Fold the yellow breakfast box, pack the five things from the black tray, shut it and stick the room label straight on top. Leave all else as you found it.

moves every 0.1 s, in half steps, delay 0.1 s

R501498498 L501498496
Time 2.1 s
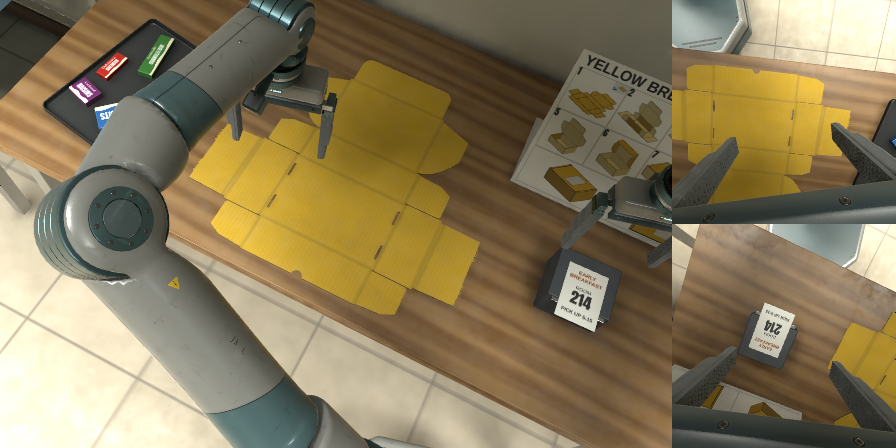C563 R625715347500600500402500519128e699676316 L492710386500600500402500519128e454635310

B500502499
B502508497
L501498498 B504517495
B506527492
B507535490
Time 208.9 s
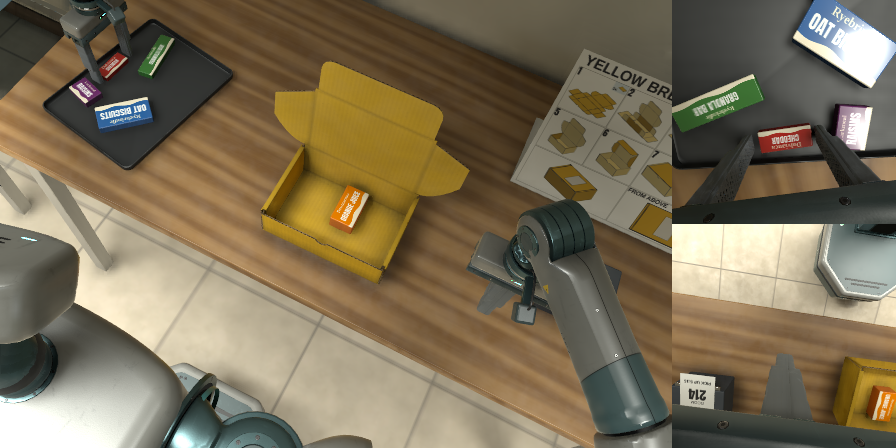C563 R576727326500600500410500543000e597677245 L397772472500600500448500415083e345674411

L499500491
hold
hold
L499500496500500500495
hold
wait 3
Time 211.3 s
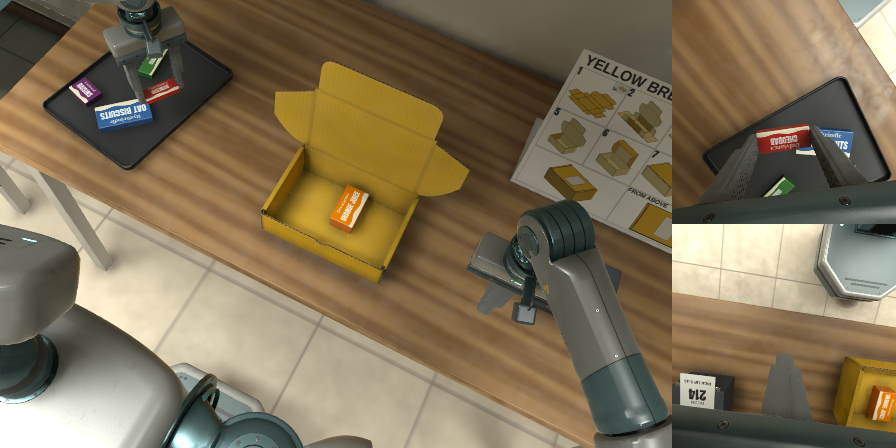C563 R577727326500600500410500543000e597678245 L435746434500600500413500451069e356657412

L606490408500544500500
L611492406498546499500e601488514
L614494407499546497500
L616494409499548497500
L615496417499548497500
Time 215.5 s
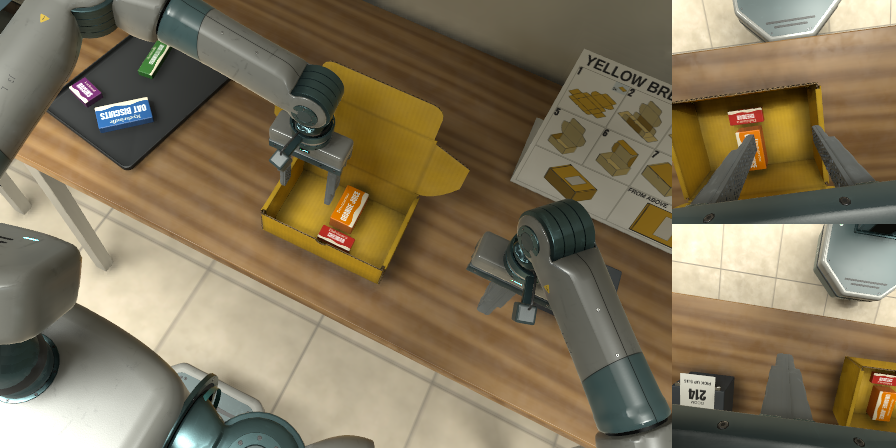C563 R576727326500600500410500543000e597677245 L500744388501600500409501541077e417655409

L374500577499496502500e376500531
L370502578499496502500
L368502577499494502500
L368500577e369502514
L368502577502494501500
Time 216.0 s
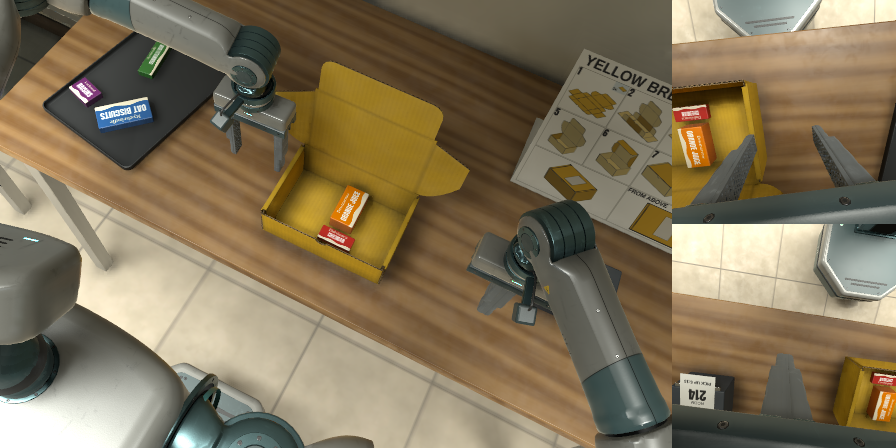C563 R577727326500600500410500543000e597677245 L476744404500600499408500538077e392656415

L374502585502494501500
L379504593
L388508605499496502500e401516495
L397510612499496502500
L407512617
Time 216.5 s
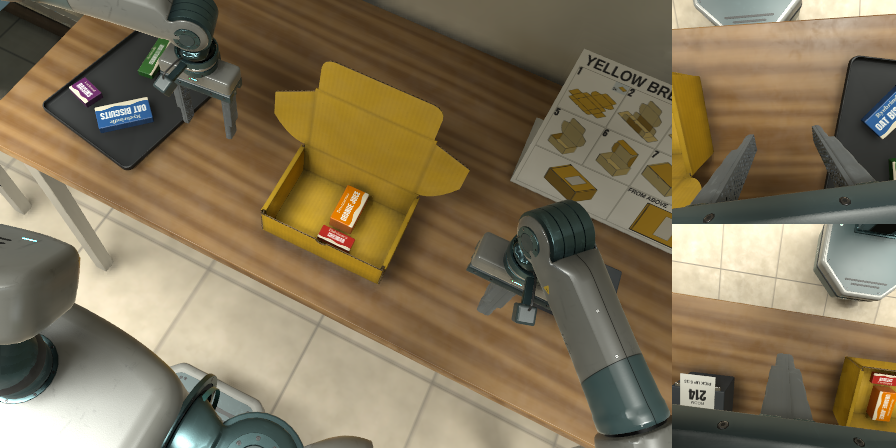C563 R577727326500600500410500543000e597678245 L454745422500600500406500535077e369658415

L415514620500496500500
L422518624
L426520625502496501500e475526500
L426520625
L426522623
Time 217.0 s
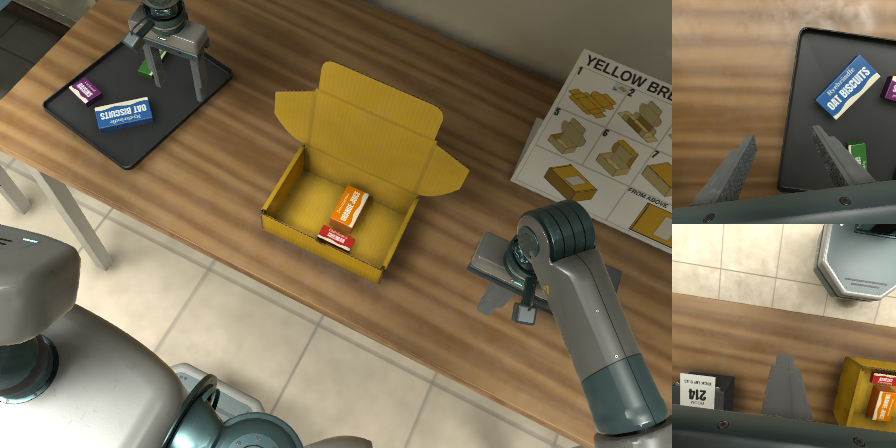C563 R577727326500600500410500543000e597677245 L439748445500600499406501533077e361663414

L426526623502498501500
L426530625e513534506
L428538624502496501500
L435548618
L447572592
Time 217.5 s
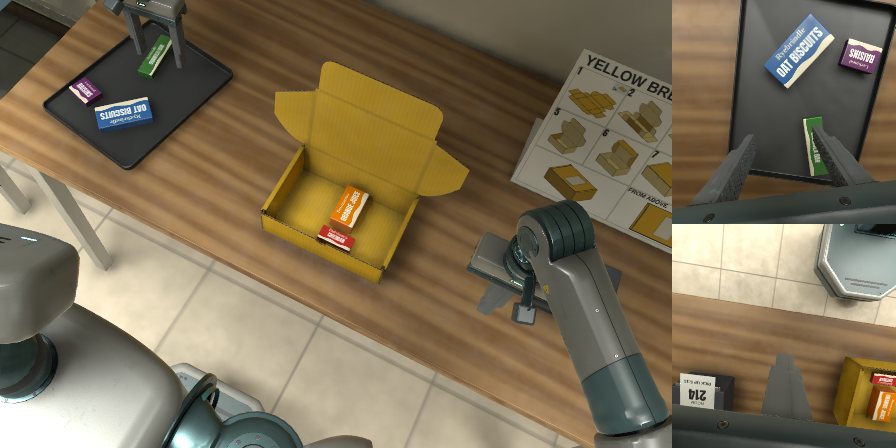C563 R576727326500600500410500543000e597677245 L425754469500600498405500532077e362670416

L463594564
L478592535
L491576516e524544504
L498546506
hold
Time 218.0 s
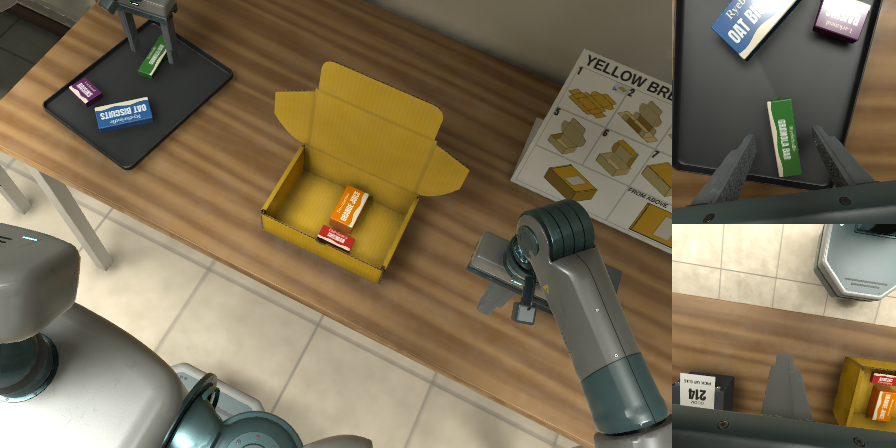C563 R576727326500600500410500543000e597678245 L419770480500600499405500531077e367679417

hold
hold
hold
hold
L499498497501500498460
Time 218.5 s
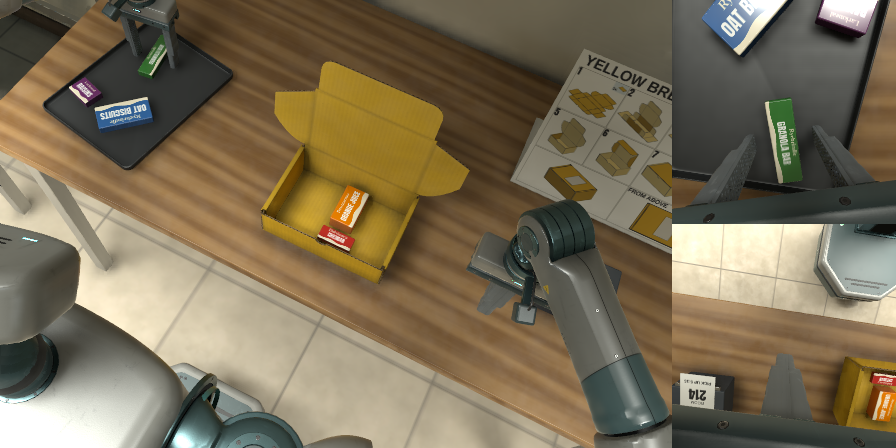C563 R576727326500600500410500543000e597678245 L419772480500600499405500531077e367680417

L499498497501500498460
L499498497500500500472
hold
hold
hold
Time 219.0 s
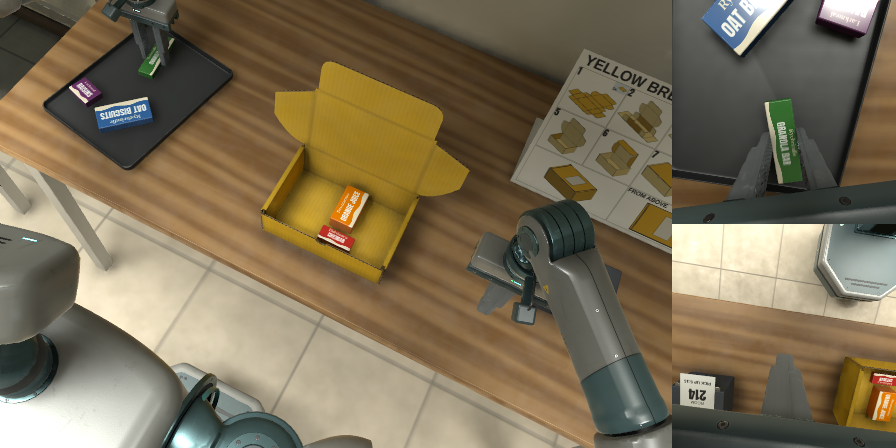C563 R577727326500600500410500543000e597678245 L419772480500600500405500531033e367680417

L498498499500500500494
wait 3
L497486497
L497470497
L501432492
L508400482
L526394454e479436493
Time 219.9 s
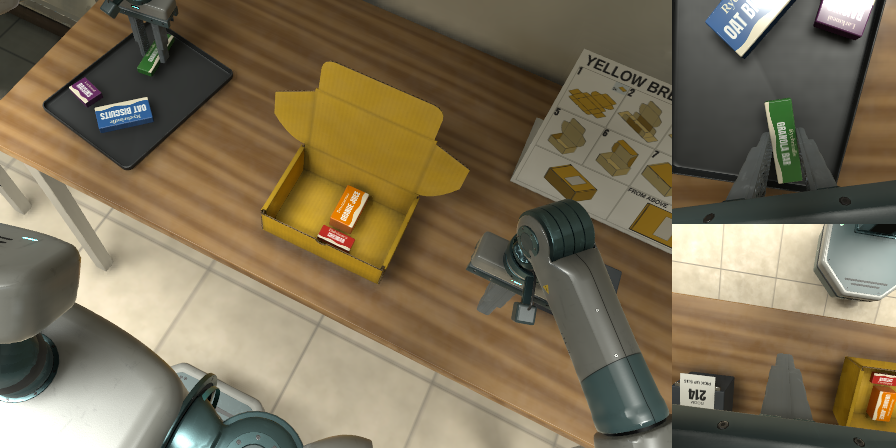C563 R576727326500600500410500543000e597678245 L419766479500600500405500531033e365676416

L540408423500502500500
L554432391
L560448372498504499500
L562460362e484462491
L560466360498504499500
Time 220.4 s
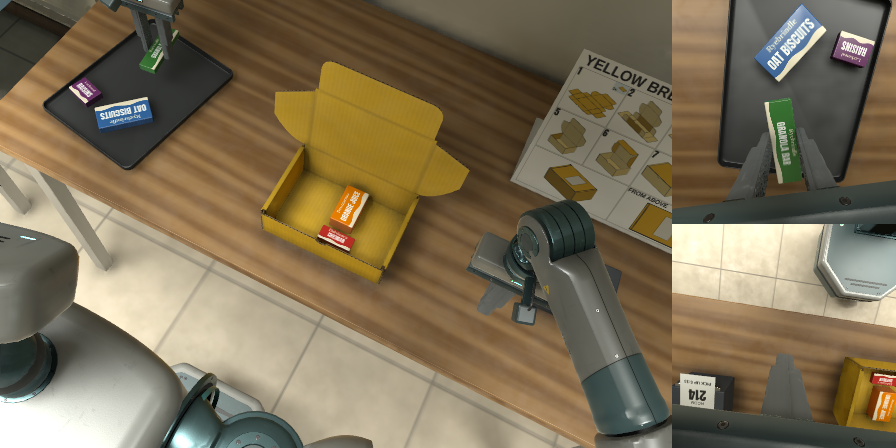C563 R577727326500600500410500543000e597677245 L428751463499600501405499532033e359665414

L562472360
L563474363498504499500
L569480367e530476504
L573484372498504499500
L578488376
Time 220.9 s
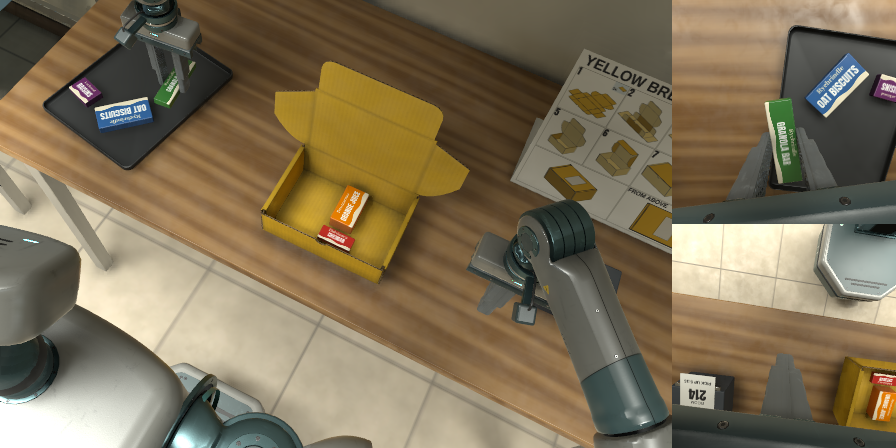C563 R577727326500600500410500543000e597678245 L439746440500600501406499534033e360660414

L584488382498504499500e573482509
L593490389498504499500
L603494397498506499500
L613498404e618490505
L621500411498506499500
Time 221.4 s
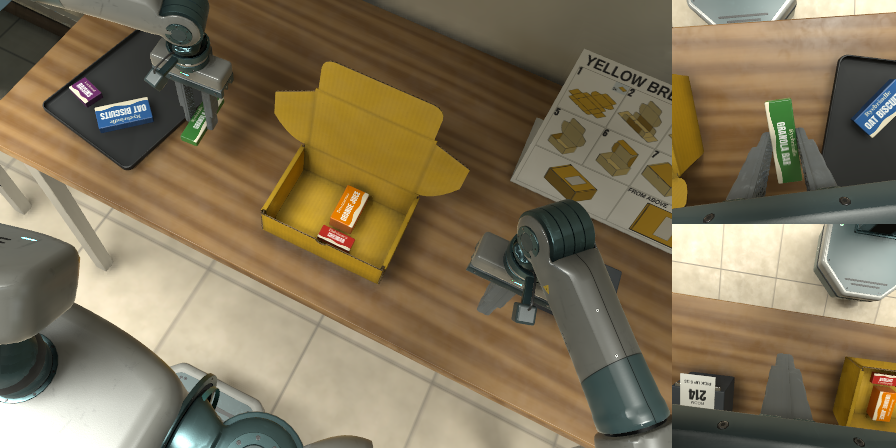C563 R577727326500600500410500543000e597677245 L458744416499600500407499537033e378656415

L625498419
L626496423499504497500
L628498428501504498500e636502481
L630500431501504498500
L634500432501504498500
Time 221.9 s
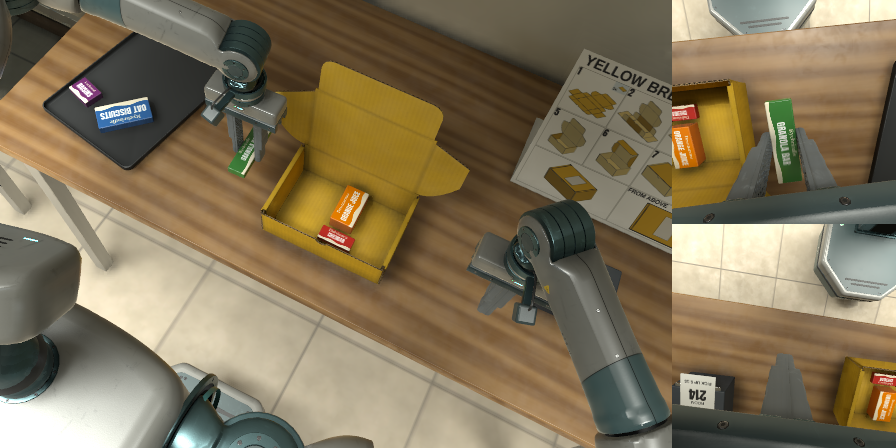C563 R577727326500600500410500543000e597678245 L482745401499600500408499539033e404656413

L637500435e641512462
L638502438
L639506442501502498500
L637506446e637524439
L637504448501502498500
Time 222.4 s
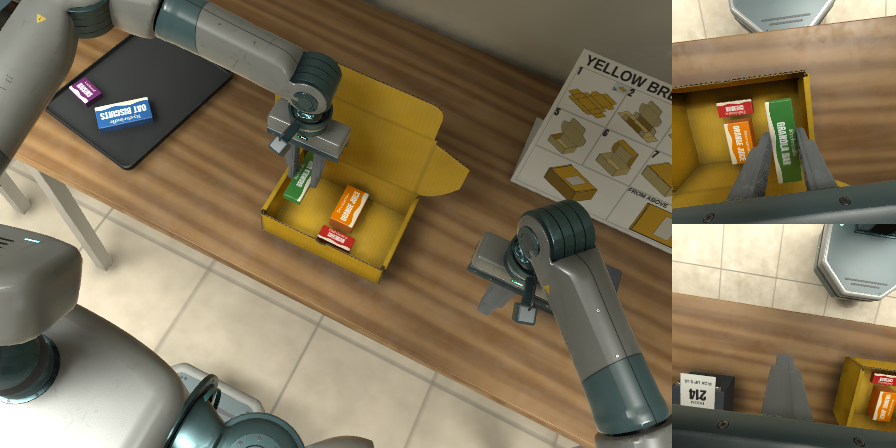C563 R577727326500600500410500543000e597677245 L509745389499600500409499541033e430659404

L634510449501502498500
L630524450
L613552455e611558424
L591582464
L560612477
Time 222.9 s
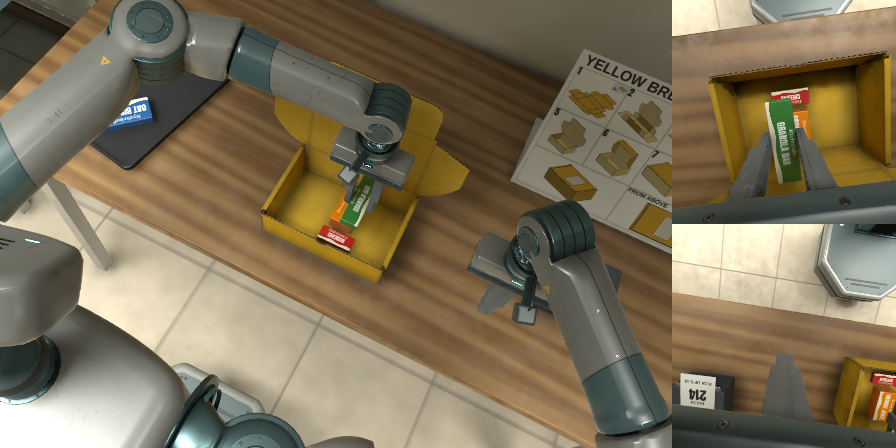C563 R577727326500600500410500543000e597677246 L534750380499600499409499542033e453667390

L533626488e545588466
L514608496
L504578501
L499544502
hold
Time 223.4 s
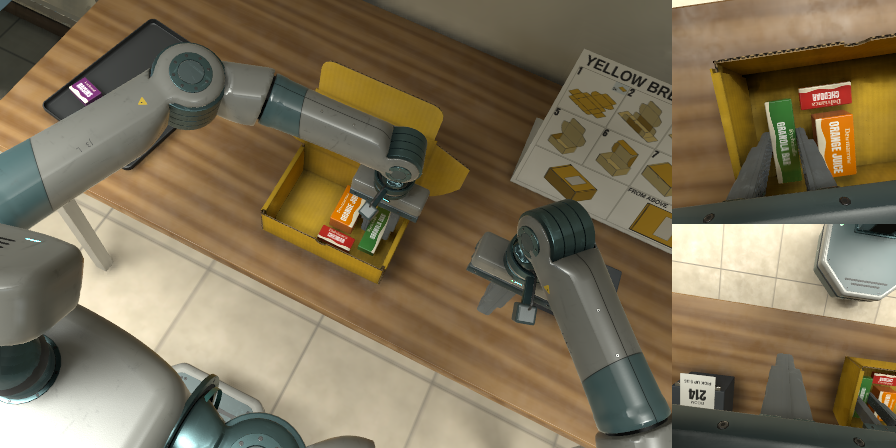C563 R577727326500600500410500543000e597677246 L540770378499600499409500542033e458680386

hold
hold
hold
hold
L496498501500500500514
L496498501500500500508
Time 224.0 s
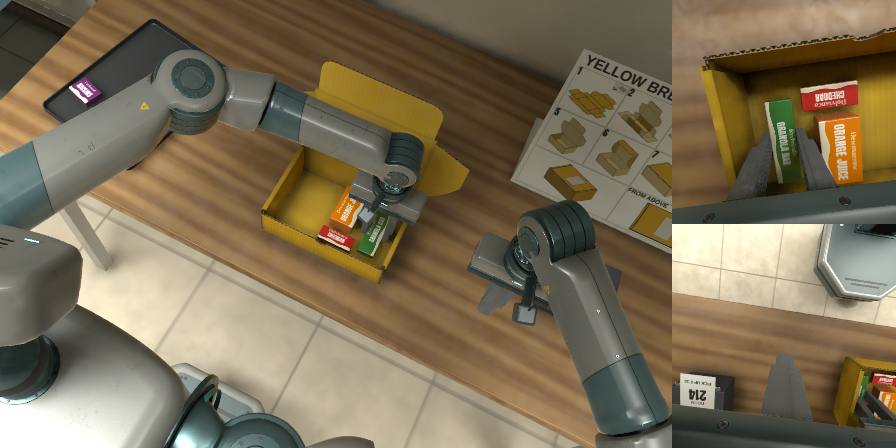C563 R577727326500600500410500543000e597677245 L540772378500600500409500542035e458680386

L496492499
L496456499
L494416500
L484382505500502500500e483426513
L470372509
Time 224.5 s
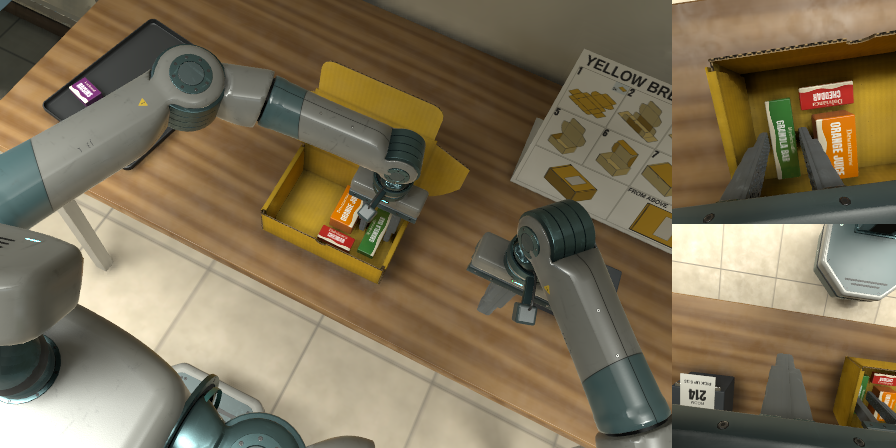C563 R577727326500600500410500543000e597677245 L540765378500600500409500542041e457675387

L444382518500506500500
L415404527500510500500
L388432539500512500500e401444567
L369456546500514500500
L359474547499514502500
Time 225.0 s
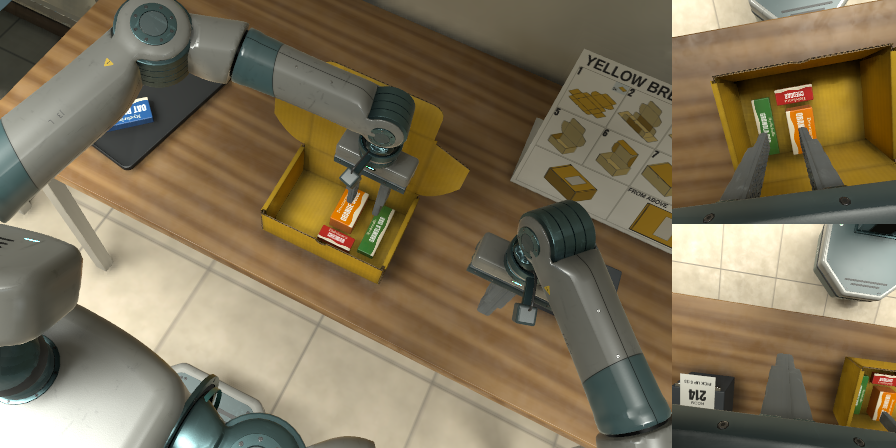C563 R577727326500600500410500543000e597677245 L527746383500600500411500546041e442661398

L352484547499514502500e371476566
L354490547497516501500
L356494548497516501500
L357498550499518502500e369492546
L357502552499520502500
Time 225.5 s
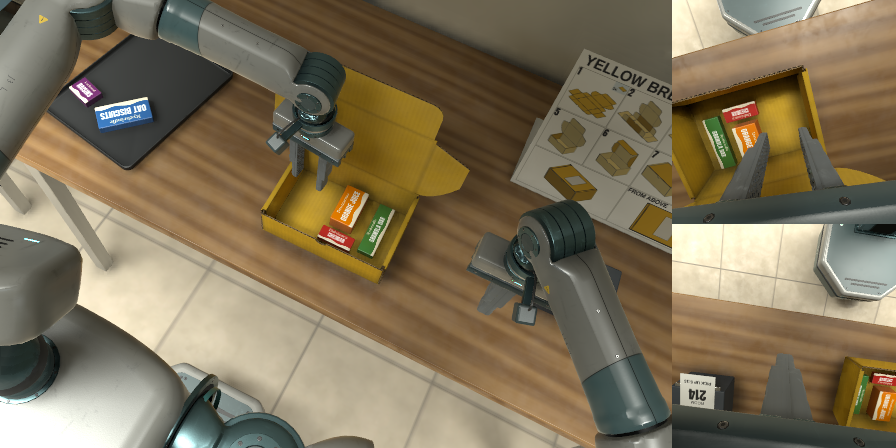C563 R577727326500600500410500543000e597677245 L500743393501600500417501555041e416657410

L359504553499522502500
L362506556499526502500e368504524
L366506557499528502500
L371506559499530502500
L373506562499530502500
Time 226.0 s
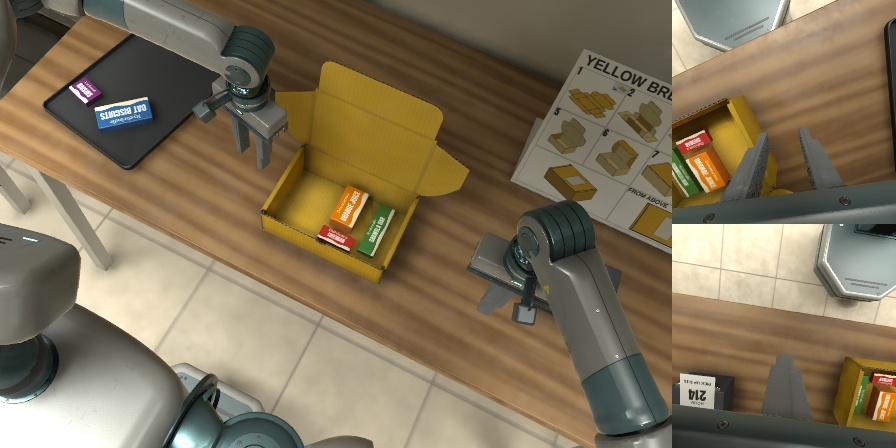C563 R577727326500600500410500543000e597677245 L477744403500600500425500566041e395657415

L374508564500530500500e377514502
L375510567500530500500
L375512567500528500500
L373518566499528502500
L373522566501526503500e388522483
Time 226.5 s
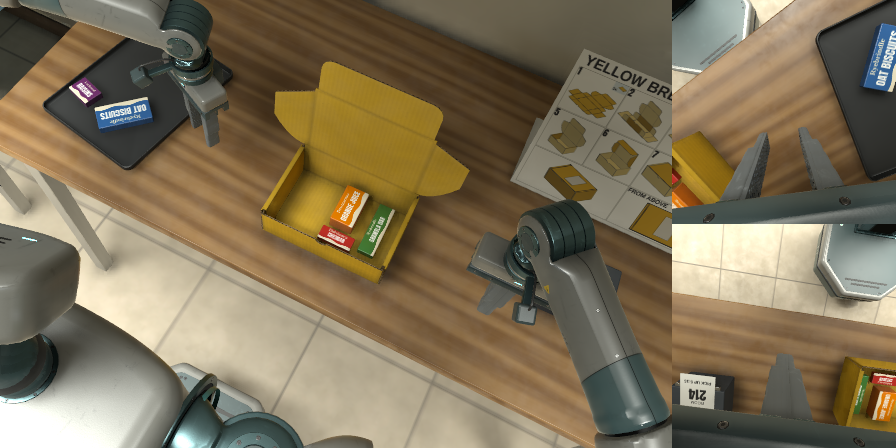C563 R577727326500600500410500543000e597677245 L454746415501600500440501580041e370659415

L371528566501524503500
L370532565502524501500
L370532565500522500500e398526471
L371530566500522500500
L372526564500522500500
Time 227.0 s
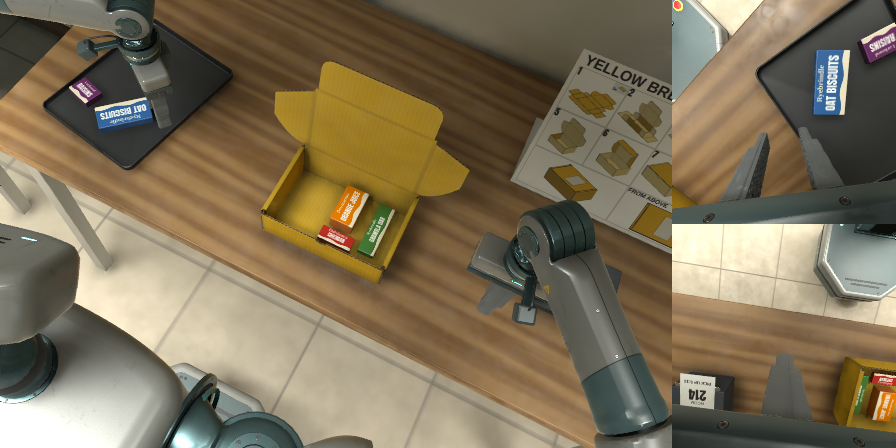C563 R577727326500600500410500543000e597677245 L427752430500600500455500589041e344665410

L380526560502522501500
L410520544502516501500
L446512524
hold
hold
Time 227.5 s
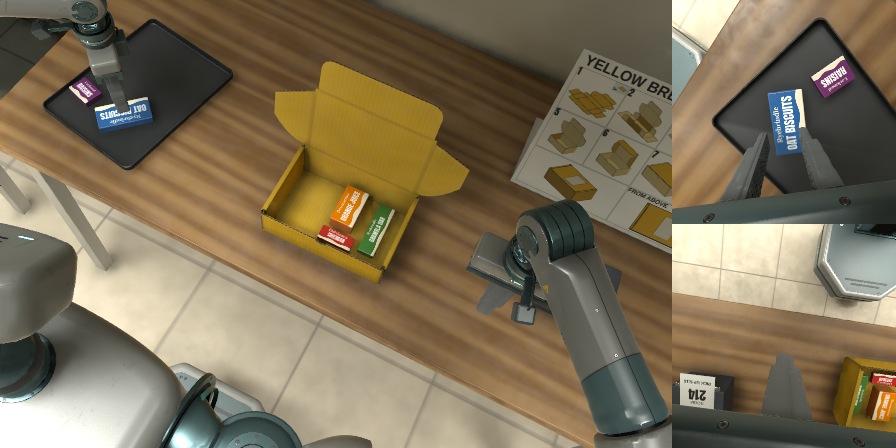C563 R576727326500600500410500543000e597677245 L409756439500600500466500594041e333669405

hold
L498498499
L498500499500500500535
L496518499
L496538499e509512505
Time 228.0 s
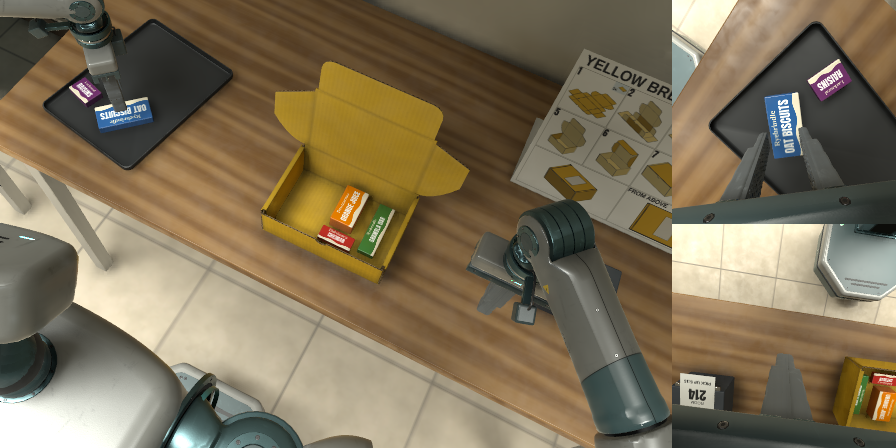C563 R576727326500600500410500543000e597677245 L409757439500600500466500594058e333669405

L496560499
L496570499
L498566499
L498556499
L500536500
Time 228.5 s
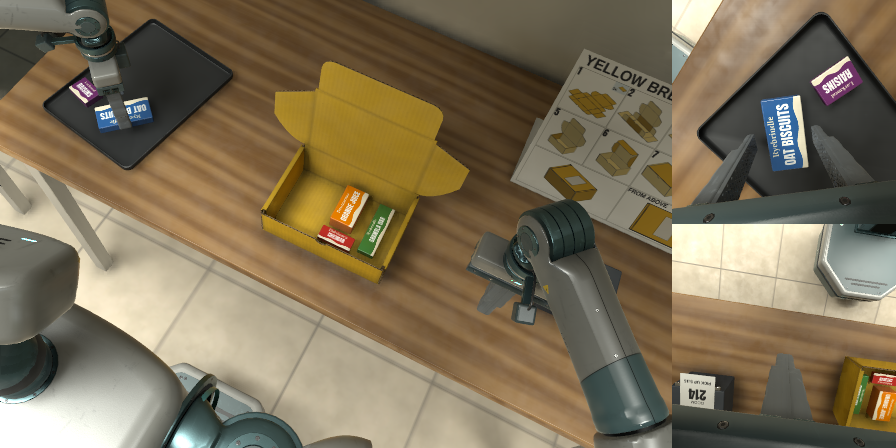C563 R576727326500600500410500543000e597678245 L408768439500600500466500594076e334674406

hold
hold
hold
hold
L499498497500500500475
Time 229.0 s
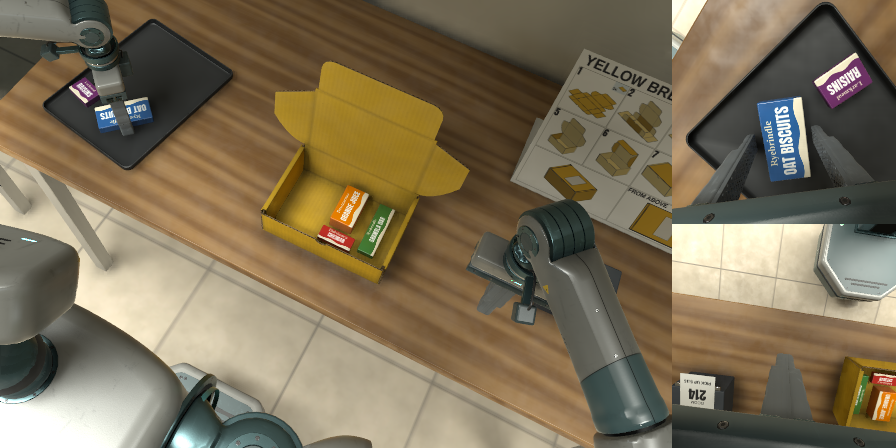C563 R576727326500600500410500543000e597678245 L408771439500600500466500594076e335675407

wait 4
L498498499500500500496
hold
hold
L499488497
L501472498
L503436497
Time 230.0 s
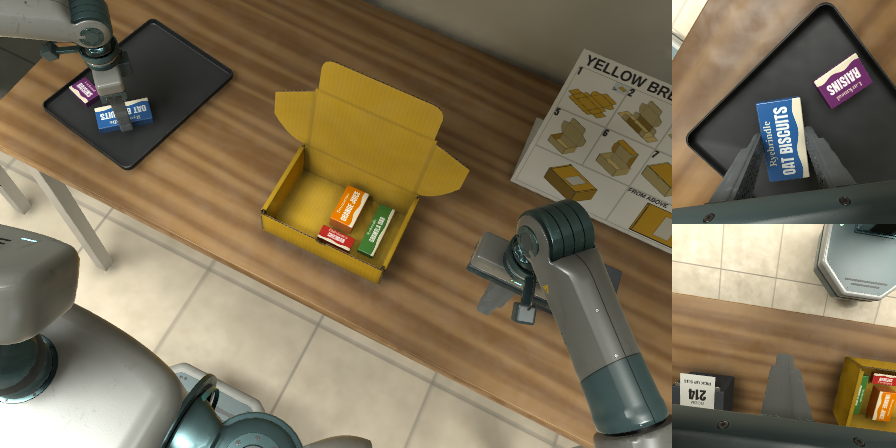C563 R576727326500600500410500543000e597678245 L408771439500600500466500594055e335675407

L510404495500498500500e503456499
L535396484500490500500
L563406468500482500500
L593426454500474500500
L610442445500470500500e584464532
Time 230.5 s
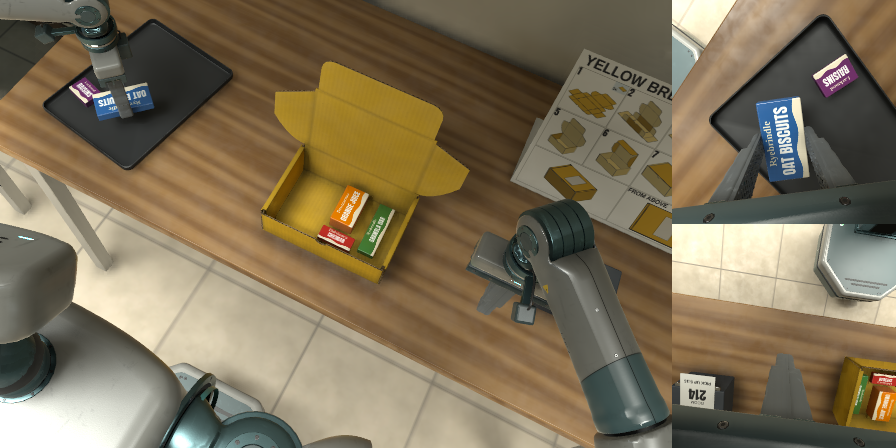C563 R576727326500600500410500543000e597677245 L414755437500600500461500592055e338667407

L620454440500466500500
L623464437498466499500
L625468438498466499500e612472530
L625472438498466499500
L625476438500466500500
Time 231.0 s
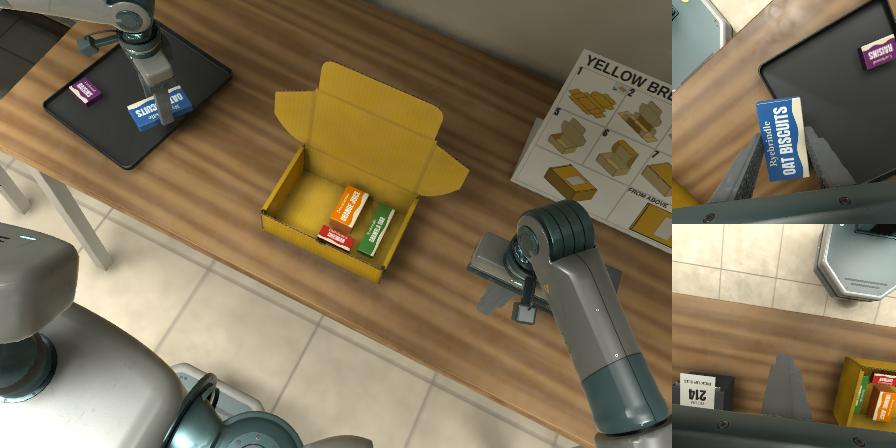C563 R577727326500600500410500543000e597677245 L435747427499600500443500582055e353662412

L623484437500468500500e621480516
L622490430501468498500
L621494424501470498500
L621494424501470498500
L623494426501472498500e632490496
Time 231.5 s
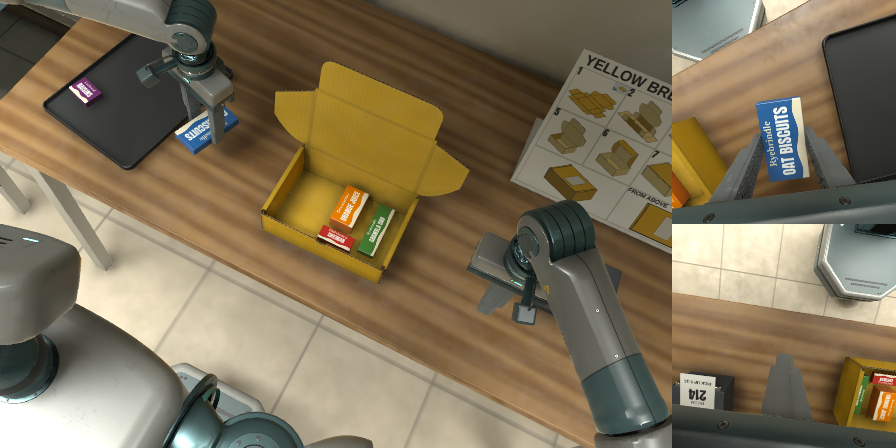C563 R577727326500600500410500543000e597678245 L459745414499600500427499568055e376658416

L622496430498472499500
L622498430499474497500
L624500435499476497500
L627504440501476498500e635506472
L631514448501478498500
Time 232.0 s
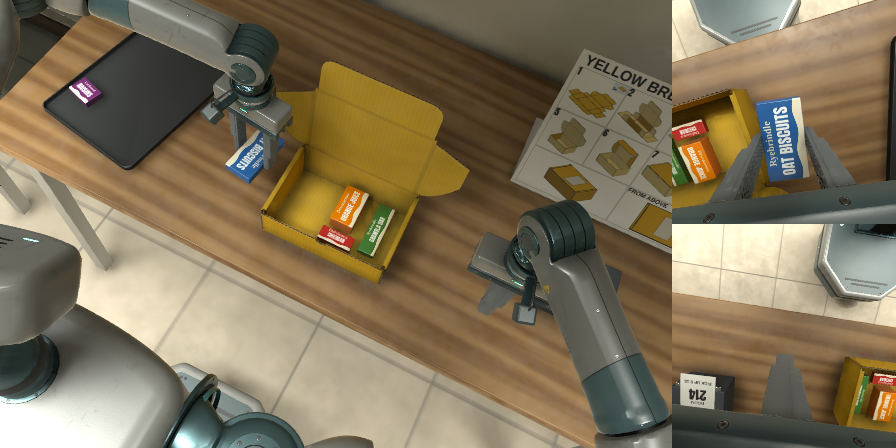C563 R577727326500600500410500543000e597677245 L485744400499600500415500552055e406657413

L630530456501482498500
L607560468501486498500
L578590481501490498500e588564476
L543616491
L520626496
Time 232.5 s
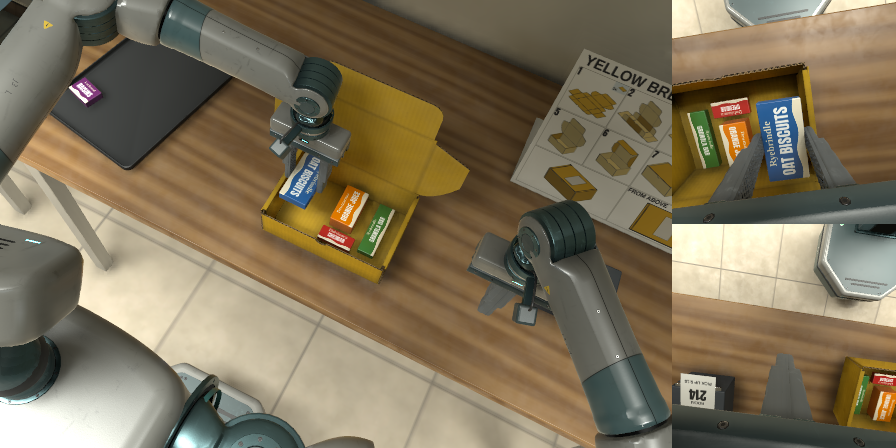C563 R577727326500600500410500543000e597677245 L506754393499600499410499543055e427665407

L507606498
L500576500
L498540499
L496518501
hold
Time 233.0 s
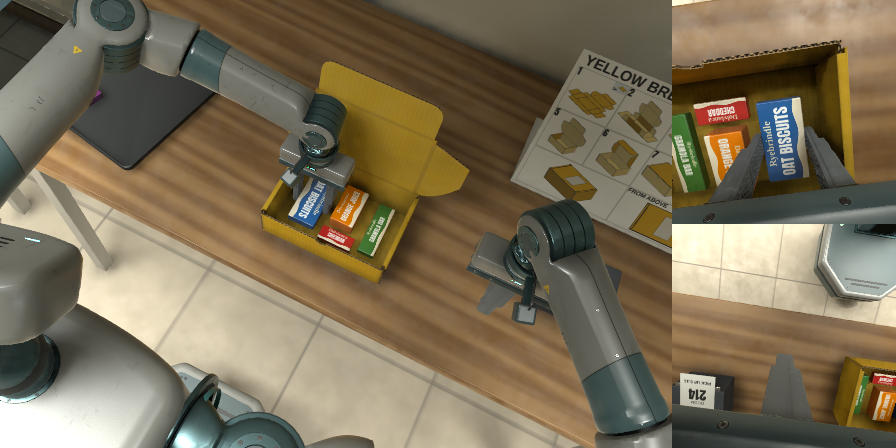C563 R577727326500600500410500543000e597677245 L508771392500600500409500542055e429675407

hold
hold
L498498499
L498498499500500500515
L498498499500500500507
hold
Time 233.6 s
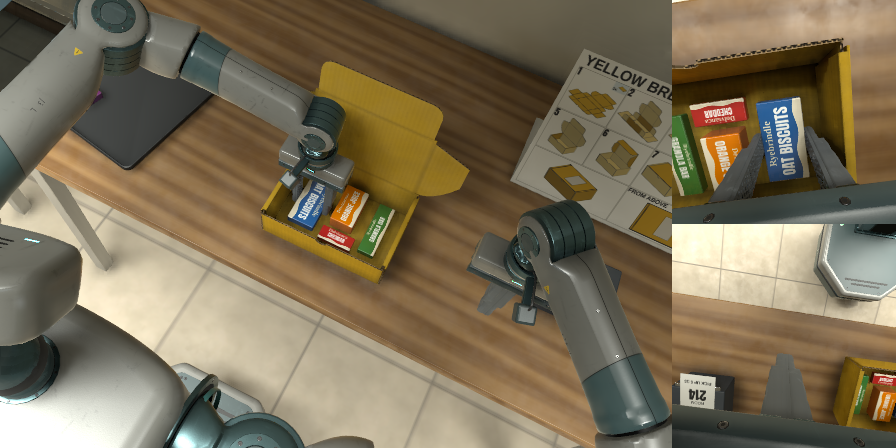C563 R577727326500600500410500543000e597677245 L508772393500600500409500542063e429675407

hold
L498492499
L501456498e503470497
L501414498
L499378497500498500500
L488368498500494500500
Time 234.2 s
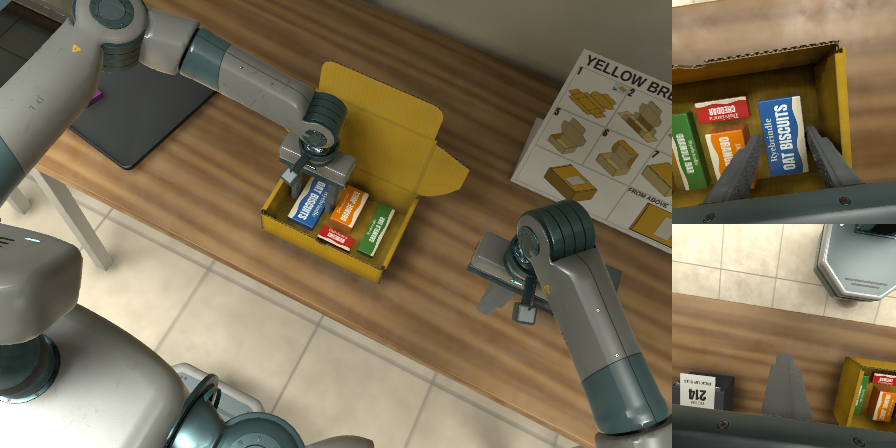C563 R577727326500600500410500543000e597677245 L509765393500600500409500542062e428669407

L461380504500484500500e458424507
L432404516500472500500
L406436524500462500500
L391462530500454500500
L384482534499452502500e395474525
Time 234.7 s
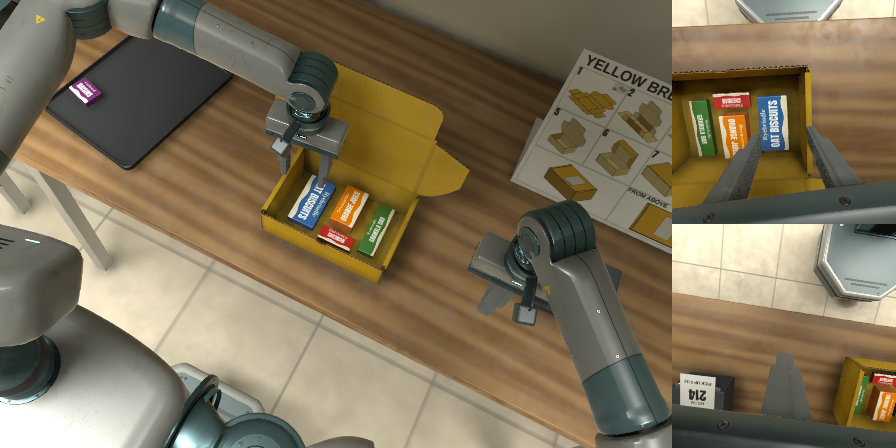C563 R577727326500600500410500543000e597677245 L499745395500600500404500528062e415656410

L380494539499450502500
L381500543497450501500
L381502548498450499500
L380504553498452499500e386496514
L378504557500452500500
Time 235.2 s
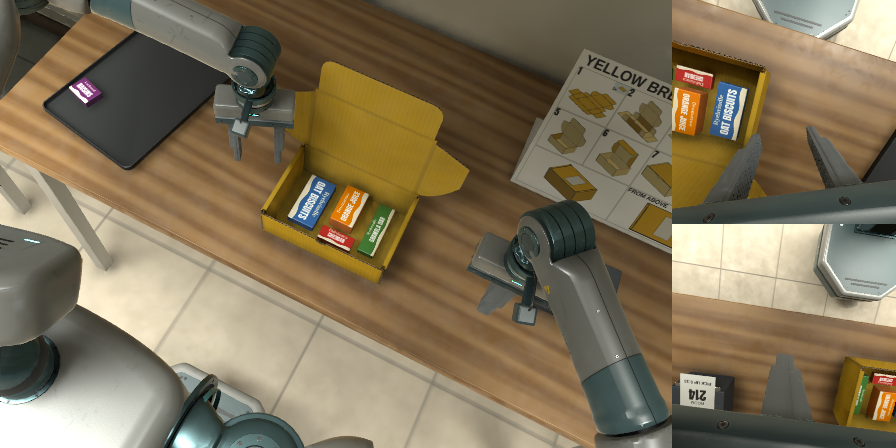C563 R577727326500600500410500543000e597678245 L477744403500600500400500496062e393654414

L377508561499454502500
L377510561499456502500
L375514562499460502500
L372514564500464500500e385512490
L371516566500466500500
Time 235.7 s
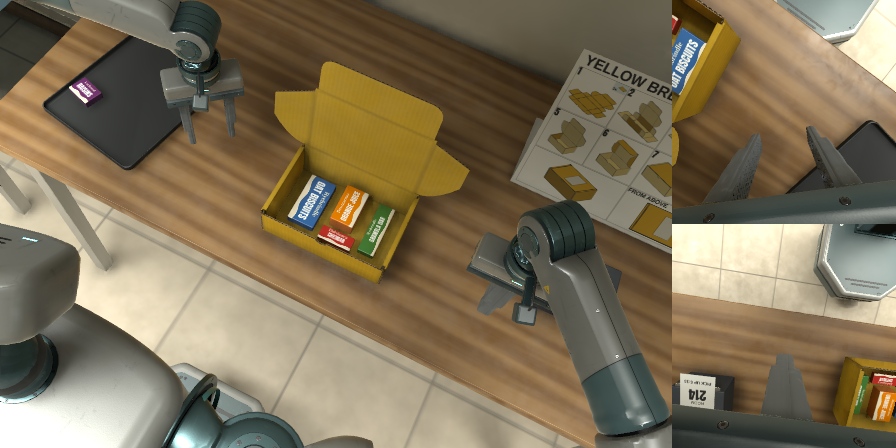C563 R577727326500600500410500543000e597677245 L457746414500600500405500469062e375654415

L370518569500470500500
L372518570500472500500
L373516568501474503500e401518476
L373514566501474503500
L371512566501476503500
